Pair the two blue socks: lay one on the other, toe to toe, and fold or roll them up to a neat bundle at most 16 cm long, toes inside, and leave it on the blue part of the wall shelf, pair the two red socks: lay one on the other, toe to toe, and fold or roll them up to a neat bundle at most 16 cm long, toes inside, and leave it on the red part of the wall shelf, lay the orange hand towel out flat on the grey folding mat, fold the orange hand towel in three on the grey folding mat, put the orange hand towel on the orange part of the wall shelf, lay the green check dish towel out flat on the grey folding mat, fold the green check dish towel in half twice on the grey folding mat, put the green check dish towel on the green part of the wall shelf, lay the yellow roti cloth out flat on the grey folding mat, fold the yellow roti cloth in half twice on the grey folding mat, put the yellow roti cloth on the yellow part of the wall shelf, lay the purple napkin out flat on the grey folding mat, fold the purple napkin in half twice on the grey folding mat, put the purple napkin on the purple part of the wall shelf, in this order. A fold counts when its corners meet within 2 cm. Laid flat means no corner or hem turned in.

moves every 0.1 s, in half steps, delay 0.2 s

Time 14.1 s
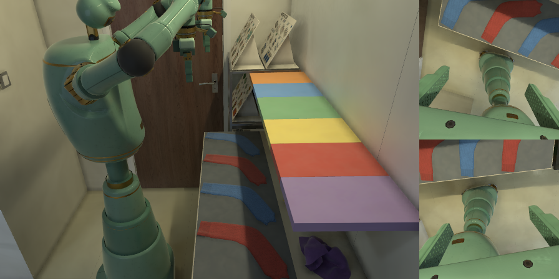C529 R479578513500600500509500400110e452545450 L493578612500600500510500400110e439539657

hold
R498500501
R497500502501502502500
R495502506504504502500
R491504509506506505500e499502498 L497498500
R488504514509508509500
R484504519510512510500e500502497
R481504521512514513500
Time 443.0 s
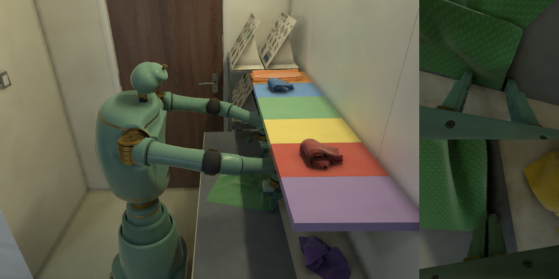C529 R559724509492599507600508498002e496651488 L566726602505600497498503600048e499660637

hold
hold
L499506498500500500494
hold
L498506494497500500500
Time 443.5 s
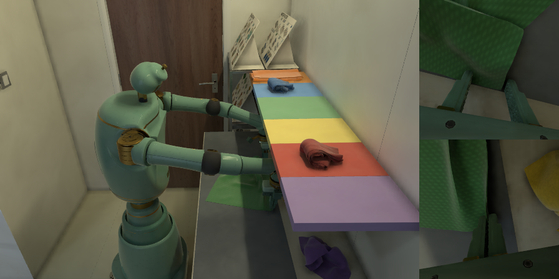C529 R559724509492599507600508498002e496651488 L566726602505600497498503600048e499660636

L498506494497500500494
L499506491
L497506490500500500494
L498506487
L499506491500500500494
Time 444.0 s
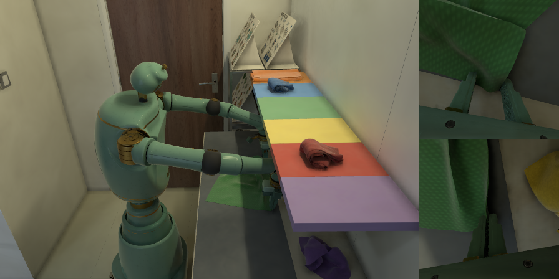C529 R559724509492599507600508498002e496651488 L566726601505600497498503600030e499660636

L498506494
L498506494500500500494
L498508494
L498508494500500500494
L497506492
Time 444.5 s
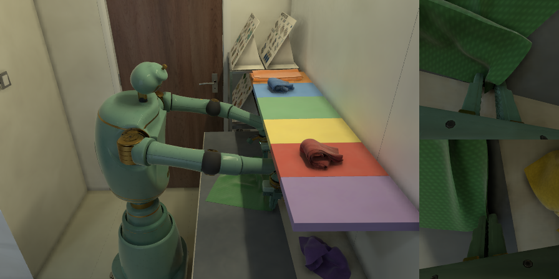C529 R559724509492599507600508498002e496651488 L566726600505600497498503600018e499660634

L498506494500500500496
L498508494
L498508494501500502497
L497506492
L498506494500500500497
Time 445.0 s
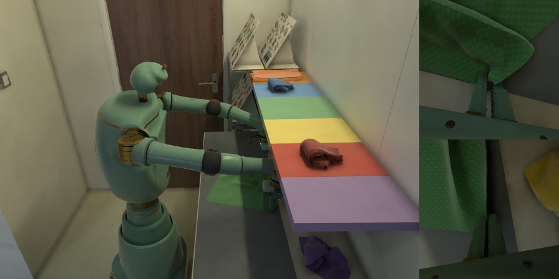C529 R559724509492599507600508498002e496651488 L566726598505600497498503600003e499660633

hold
hold
L499508498500500500504
hold
hold
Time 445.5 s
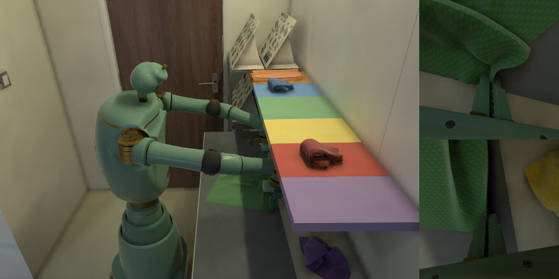C529 R559724509492599507600508498002e496651488 L566726597505600497498503600003e499660632

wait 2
R493490497500500493500 L486494501498500497500
R485478496500500483500 L472480503498498494500
R478470496500500480500 L462464505497498492500
R474468499500500480500 L454458504495500494500
R472466503500500480500 L454460504495500494500
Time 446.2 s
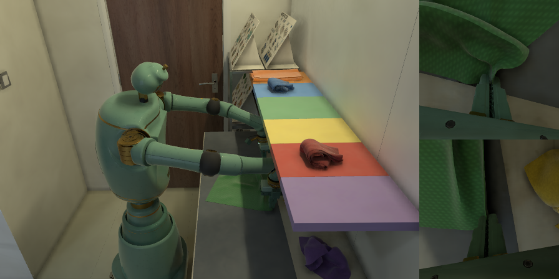C529 R558721509501600506600499498002e492644477 L563723598509600496498504600002e498658644

R468462503500500483500e468456452 L456458504497500492500
R461460504502500489500 L454452501498500494500
R455456503501500494500 L448450500499500496500
R454454501499500496500 L447448499500500497500
R453452499499500496500 L446448500500500497500
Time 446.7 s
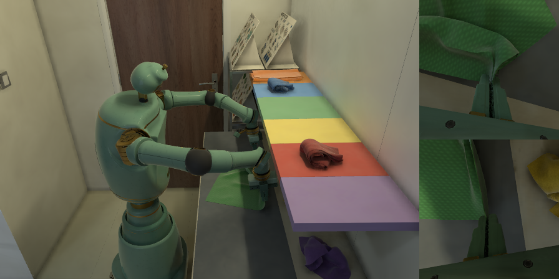C529 R549711509516598507599484497002e484633464 L551711598517598493498508600002e494652660

R450448499499500496500 L446448504499500496500
R448444500499500496500e463462472 L446448504499500496500e490480520
R448442500499500496500 L446444504501500494500e484454526
R446442500499500496500 L445442502501500494500
R446442500499500496500 L446440500500500497500
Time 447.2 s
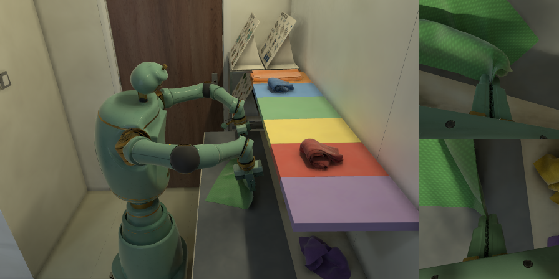C529 R534695509523597506597477497002e473623455 L535695599523597493499508600002e490642668

R451440501499500496500 L450440496500498497500
R456442500499500496500 L454440498501498494500
R458442500e463470487 L458438500
R458440500499500498500 L460440499500500497500
R460438499500500497500 L460442499500500497500
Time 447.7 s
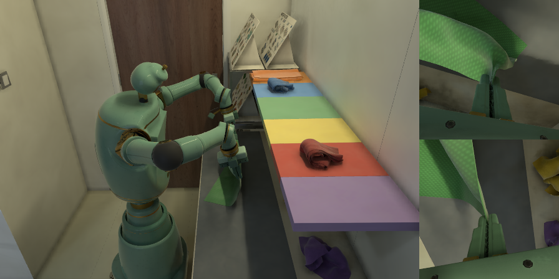C529 R520679509528596506596472497002e462616449 L522679598527596493498508600002e486629672

R461440501500500497500 L460440499500500497500
R464444501499500498500e477492492 L461440501500500497500
R466444500498500497500 L462442502500500497500
R466444500e477494492 L466446500500500497500
R467444499499500498500 L468446501500500497500
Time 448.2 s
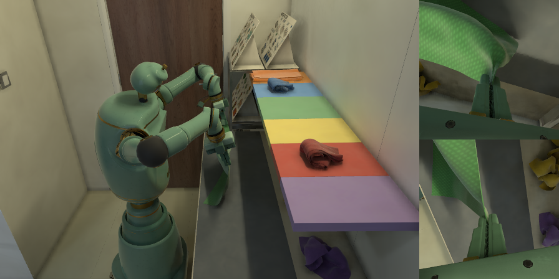C529 R510663509532595506595468497002e453612446 L512663598531595492499508600003e480618674

R470450499500500497500e484494494 L473448500500500497500
R474452501500500497500 L473450500500500497500
R478458501499500498500e494496499 L474458501500500497500
R488474501 L484476502
L496492501
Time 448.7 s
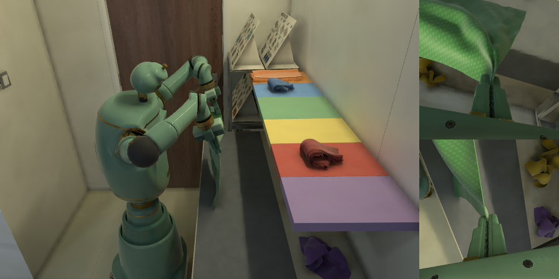C529 R503651510534594506594466497002e448611444 L504650598534594493499508600003e475608674

hold
hold
R497498500
hold
hold
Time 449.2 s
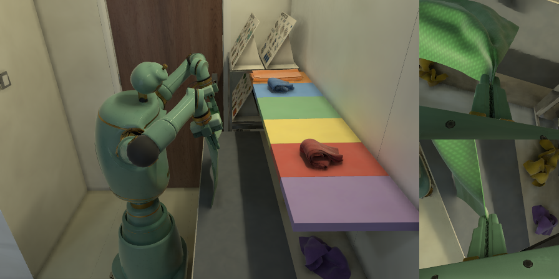C529 R502649510534594506594466497002e448611444 L503648598534594493499508600003e474608674

hold
hold
hold
hold
hold
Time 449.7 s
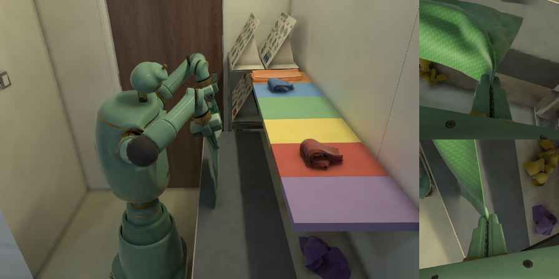C529 R502649510534594506594466497002e448611444 L503648598534594493499508600003e474608674

hold
hold
hold
hold
hold
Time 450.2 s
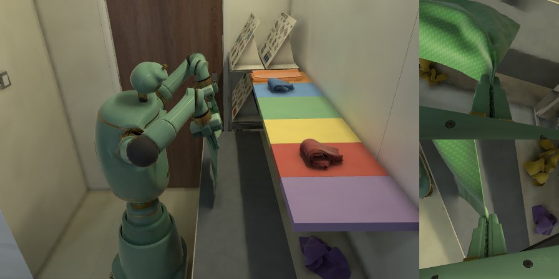C529 R502649510534594506594466497002e448611444 L503648598534594493499508600003e474608674

hold
hold
hold
hold
hold
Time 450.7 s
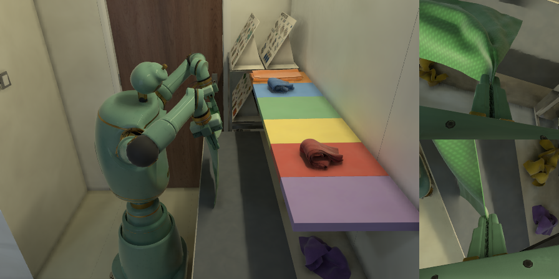C529 R502649510534594506594466497002e448611444 L503648598534594493499508600003e474608674

hold
hold
B495500500
B482500500
B468500500
B457500500
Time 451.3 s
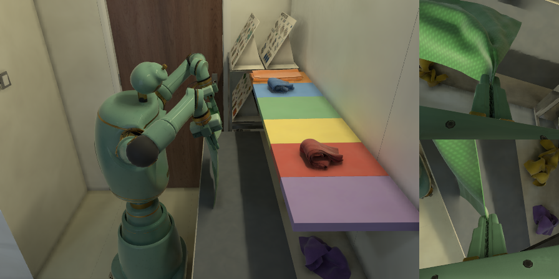C529 R497649510533594506594467497002e445611444 L499649598533594493499508600003e471608674

B453499500
B457499500
R504502499500500500500 L504502499 B466500500
B481500500
hold
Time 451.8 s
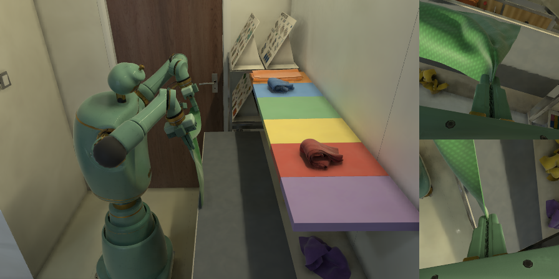C529 R475648509535594506594465497002e422611445 L476648598534594493499508600003e448608674

hold
hold
hold
hold
hold
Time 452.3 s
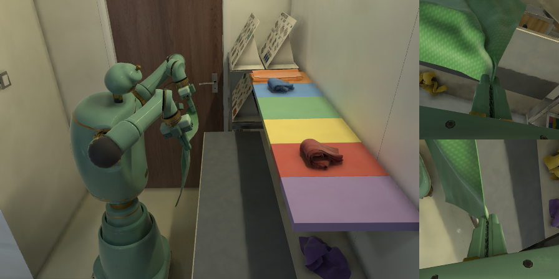C529 R474649510534594506594466497002e421611445 L475648598534594493499508600003e447608674

hold
hold
hold
hold
hold
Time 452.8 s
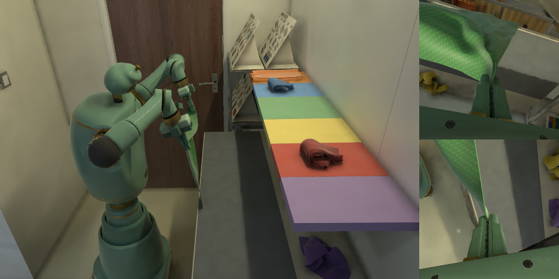C529 R474649510534594506594466497002e421611445 L475648598534594493499508600003e447608674

hold
hold
hold
hold
hold
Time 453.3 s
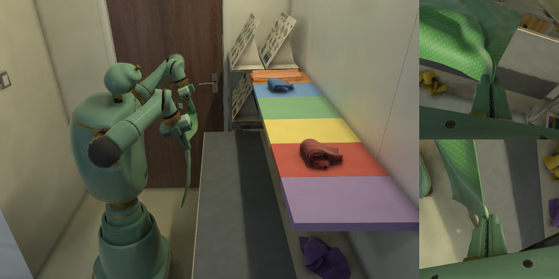C529 R474649510534594506594466497002e421611445 L476648598534594493499508600003e447608674

hold
R498522501500500503500 L498522501500500503500
R500544500499500506500 L500546503500500507500
R502554499500500507500 L502556503501500509500
R500554497500500507500 L502556503500500507500
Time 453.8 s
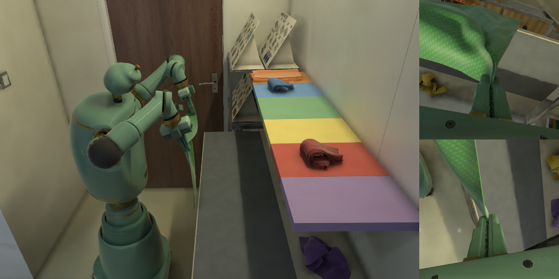C529 R474655510532595505595469497002e422612444 L476655599531595493498508600003e448611674

R499552498500500507500 L501556504500500507500
R501548502502500506500 L501552504500502507500
R503530500 L502532503
hold
R497498500
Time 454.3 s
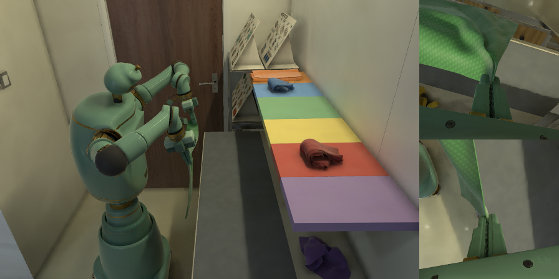C529 R475667510527596506596474497002e425618443 L477667600525596493499508600003e452619676

hold
hold
R500498500498500501500 L500500500
hold
hold
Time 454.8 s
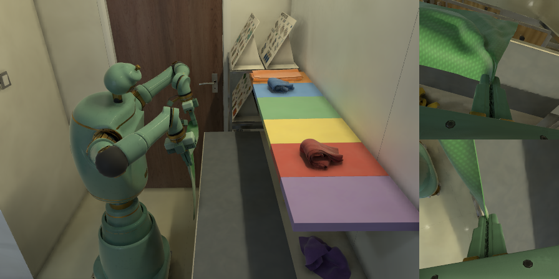C529 R475667509526596506596474497002e425618443 L477667600525596493499508600003e452619676

hold
B504500500
B509500500
B513500500
B517499499
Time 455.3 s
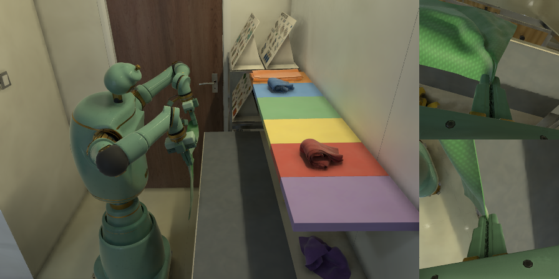C529 R476666509527596506596474497002e427617443 L478667600526596493499508600003e454619676

R500500500 B520499499
B522499500
B524499500
B525499499
B524500499
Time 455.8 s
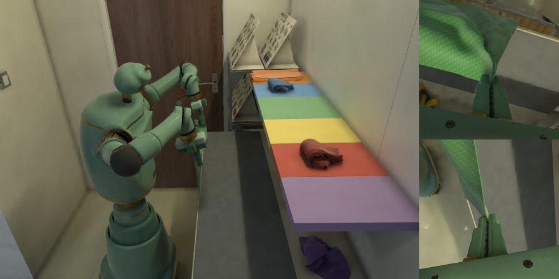C529 R489667509526596506596474497002e438617443 L491667599525596493499508600003e465619675

B522500499
B519499500
B516499500
B512500500
B507500500
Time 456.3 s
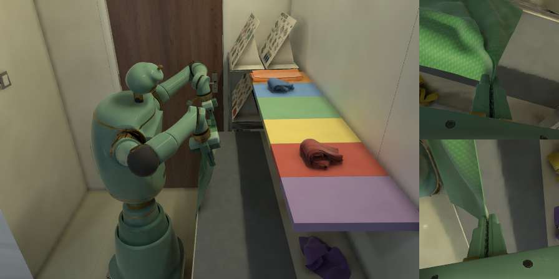C529 R500667508526596506596474496002e450617442 L502667598525596493499508600003e477619674

hold
hold
hold
hold
hold
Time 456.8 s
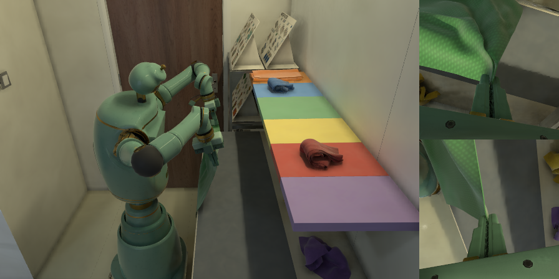C529 R501667508526596506596474496002e451617442 L503667598526596493499508600003e479619674

hold
hold
hold
hold
hold
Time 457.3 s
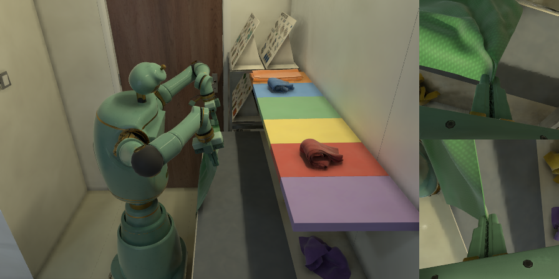C529 R501667508526596506596474496002e451617442 L503667598525596493499508600003e479619674

hold
hold
R513508501 L510506500
R524518500 L523516501
R532520499 L530520501
R533518501 L533520501
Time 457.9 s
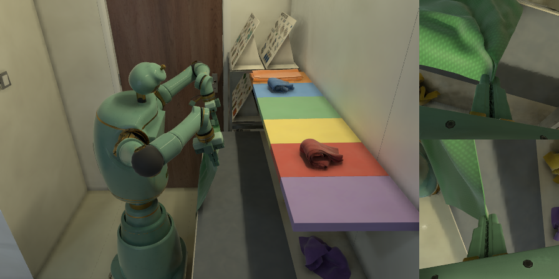C529 R504669508526596506597474496002e453618443 L505669598525597493499508600003e480621674

R533520501 L533520498
R534526500 L533522498
R536528499 L536524499
R535526497 L537526500
R534528500502498499500 L537528500
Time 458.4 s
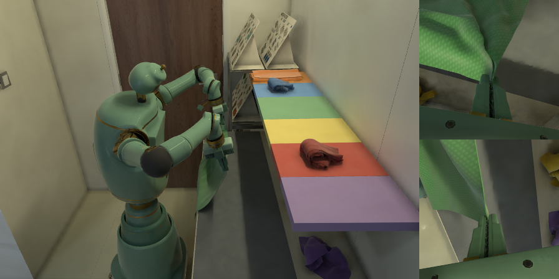C529 R512675508526596506597474496002e459621445 L514675598525597493499508600003e483627672

R534532500 L536532499
R537534500500500500500 L536534499500500500500
R539534499500500503500 L537534500501500502500
R536534499 L537536500500498503500
R533536498500500503500 L536538502501498504500
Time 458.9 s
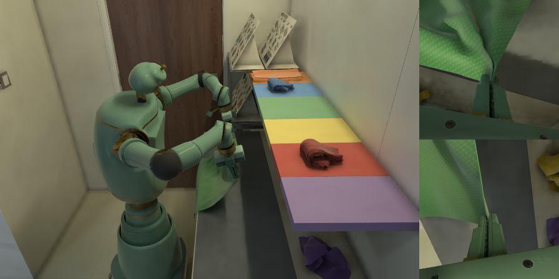C529 R523684508525597506597475497002e466626448 L525684598524597493499507600003e487634670

R532540499501500504500 L534538500501500504500
R534540500501500504500 L535540497500502503500
R534540500501500504500 L535542497500500503500
R533540498501500504500e525514521 L534542500501500504500
R532540499501500504500 L533540498501500504500
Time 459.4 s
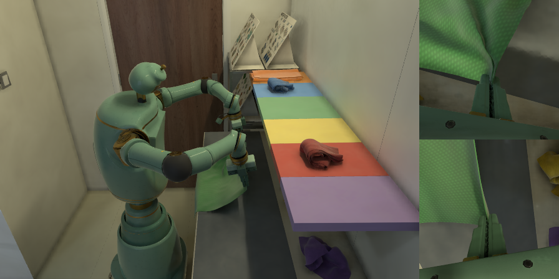C529 R533695508520598506598480497002e473631453 L535695597520598493499507600003e490642665

R532542497501500504500 L530540498499500506500
R530542498499500506500 L529540499499500506500
R529540499500500507500 L530540501500500507500
R529538499500500507500 L528540502500500507500
R529538499500500507500 L527538500500500507500
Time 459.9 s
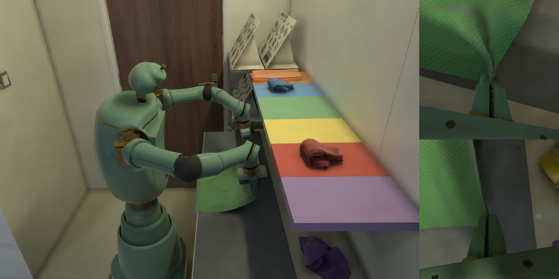C529 R542707507514599507599486497002e481637460 L544707597513599493498507600003e493650658

R527536500500500507500 L527534500500500507500
R526532499500500507500 L529534499500500507500
R526528499500500507500 L530530498500500507500
R526526501499500508500 L530526498500502507500
R526524501499500508500 L533522501500502507500
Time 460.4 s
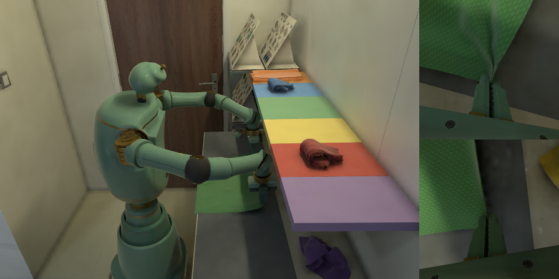C529 R550717507506600507600494498002e487644469 L553717597505600493498507600003e496656648

R525520504500500510500 L531520502501500509500
R526516501500500510500 L529516499501500509500
R525514497499500508500 L526512496500500507500
L513506498
R503500498
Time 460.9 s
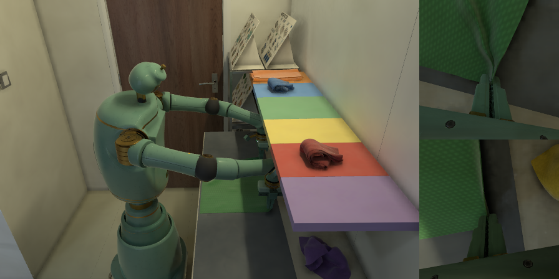C529 R558723507496600507600504498002e493652483 L561724597495600493498507600003e498659630

L501498502
R498498501
hold
L497498500
hold
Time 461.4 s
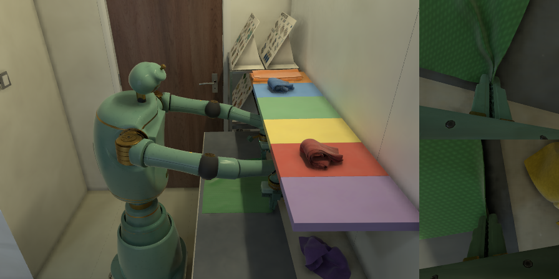C529 R559724507495600507600505498002e494652484 L563724597495600494498506600003e498659628

R500498500500500500514 L498498504500500500514
R506500501501500502508 L500500510500500500509
R508500501501500502507 L499500513500500500519
R508498501 L499500516
R508494501499500498521 L499498516500500500514
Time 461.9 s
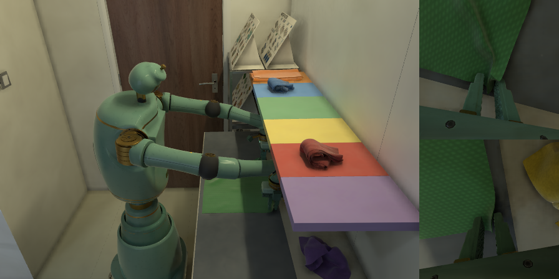C529 R560724507495600507600506498010e494653487 L563724599495600494498506600024e498660630

R510494500 L499494516
R511494502500500500510 L499492516500498500512
R507492500 L499490513500496500500
R503488500499500498500 L499488508500488500500
R499482498499500496500 L500482503500476500500
